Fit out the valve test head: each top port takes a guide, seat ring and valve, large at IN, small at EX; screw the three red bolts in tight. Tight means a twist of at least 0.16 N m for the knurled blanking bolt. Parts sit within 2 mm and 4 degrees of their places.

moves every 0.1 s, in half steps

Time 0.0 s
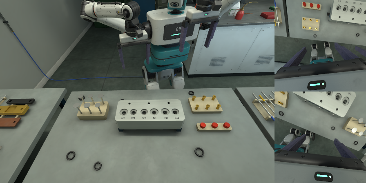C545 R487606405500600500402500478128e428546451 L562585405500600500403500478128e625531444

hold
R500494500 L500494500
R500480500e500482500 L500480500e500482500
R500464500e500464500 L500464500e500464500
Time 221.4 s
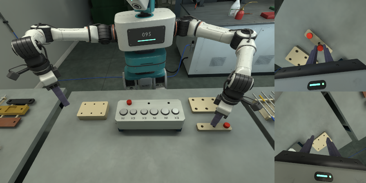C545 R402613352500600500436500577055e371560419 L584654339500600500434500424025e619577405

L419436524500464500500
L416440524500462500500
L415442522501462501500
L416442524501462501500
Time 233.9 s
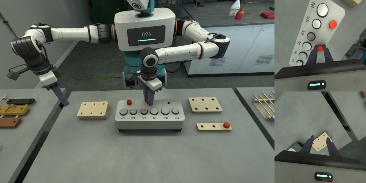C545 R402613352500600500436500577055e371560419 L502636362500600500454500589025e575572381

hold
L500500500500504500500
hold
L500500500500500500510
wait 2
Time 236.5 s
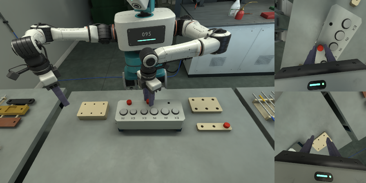C545 R402613352500600500436500577055e371559419 L502636362500600500559500419035e574567382

L500500500500390500500
L500500500500390500500
L500500500500392500500
L500500500500392500500e500482503
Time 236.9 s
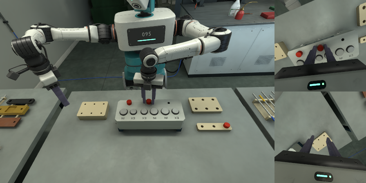C545 R402613352500600500436500577055e371559419 L502636362500600500599500489035e575565382

L500500500499390499500
L500498500499390499500
L500500500500390500500
L500500500500390500500
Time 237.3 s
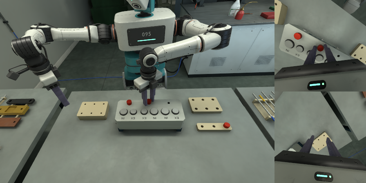C545 R402613352500600500436500577055e371560419 L502636362500600500575500566035e574562382

L500500500500390500500
L500500500500394500500
L500500500500428500500
L500500500500472500500
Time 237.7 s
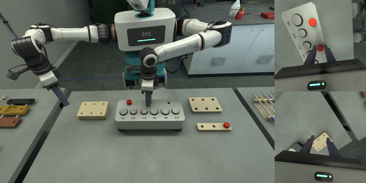C545 R402613352500600500436500577055e371560419 L502636362500600500513500599035e574559383

hold
L500500500500500500500
hold
L500500500500500500465
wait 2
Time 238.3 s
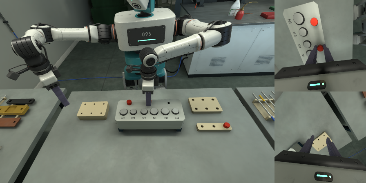C545 R402613352500600500436500577055e371560419 L502636362500600500511500599025e574559383

hold
L500500500500504500500
L500500500500538500500
L500500500500580500500
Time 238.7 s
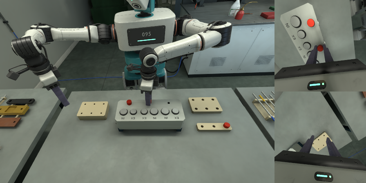C545 R402613352500600500436500577055e371560419 L502636362500600500522500597025e574560383

L500500500500604500500
L500500500500610500500
L501500499500610500500
L500500497500610500500
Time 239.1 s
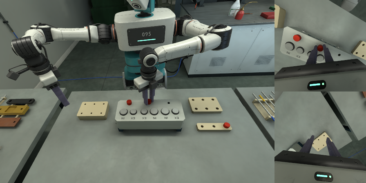C545 R402613352500600500436500577055e371560419 L502636362500600500591500542025e574563382

L499500499500610500500
L499500499500608500500
L499500499500610500500
L499500499500610500500
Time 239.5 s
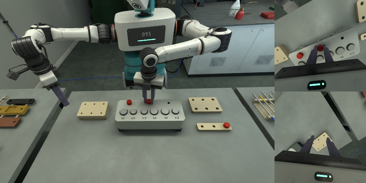C545 R402613352500600500436500577055e371560419 L502636362500600500592500461025e575565382

L499500499500610500500
L499500499500610500500
L499500499500610500500
L499500499500610500500
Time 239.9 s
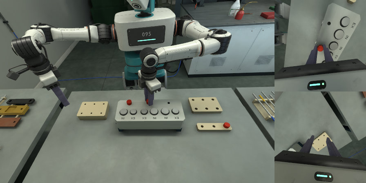C545 R402613352500600500436500577055e371560419 L502636362500600500533500406025e575568382

L499500499500610500500
L497500500500610500500
L497500500500610500500
L497500500500610500500
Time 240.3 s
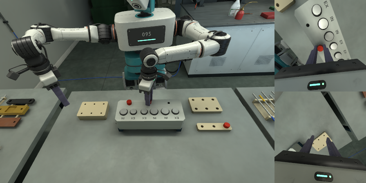C545 R402613352500600500436500577055e371560419 L502636362500600500453500412025e575569382

L497500500500610500500
L497500500500610500500
L499500501500610500500
L499500501500610500500
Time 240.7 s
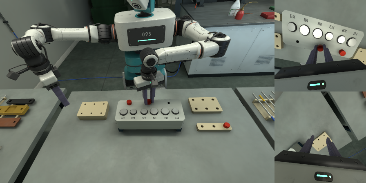C545 R402613352500600500436500577055e371560419 L502636362500600500403500475025e575571381

L499500501500610500500
L499500501500610500500
L499500501500610500500
L500500500500610500500
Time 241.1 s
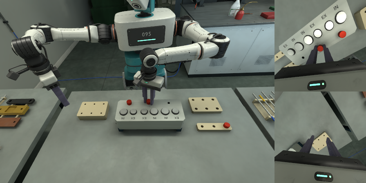C545 R402613352500600500436500577055e371560419 L502636362500600500417500555025e575572381

L500500500500610500500
L500500500500608500500
L500500500500572500500
L500498500500528500500
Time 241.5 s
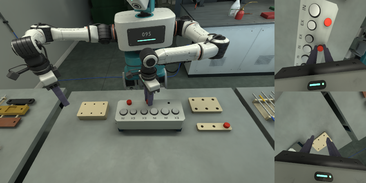C545 R402613352500600500436500577055e371560419 L502636362500600500465500594025e575573381

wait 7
L500496500500500500510
hold
hold
hold
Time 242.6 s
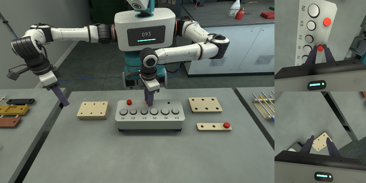C545 R402613352500600500436500577055e371560419 L502636362500600500466500594035e575573381

hold
hold
L500502500500482500500
L500502500500440500500e497490500
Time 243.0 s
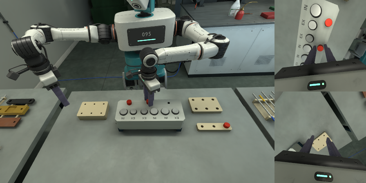C545 R402613352500600500436500577055e371560419 L502636362500600500455500589035e575572381

L500502500500406500500
L500500500500392500500
L501500501500390500500
L500500500500390500500
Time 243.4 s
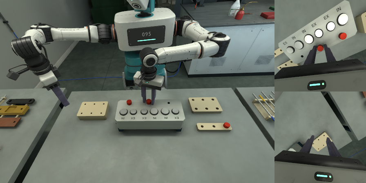C545 R402613352500600500436500577055e371560419 L502636362500600500404500530035e575571381

L500500500500390500500
L500500500500390500500
L500500500500390500500
L500500500500392500500
